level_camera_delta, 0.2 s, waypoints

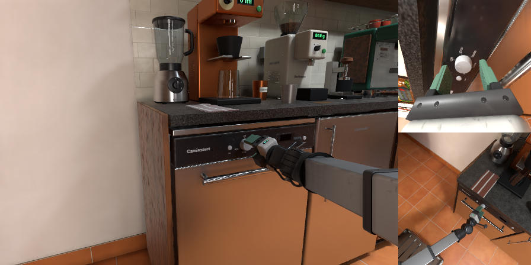R 183 211 733, -37 0 93, 46 87 19, 58. Camera 988, 0 21 98, 100 1 0

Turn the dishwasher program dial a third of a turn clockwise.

R494501502
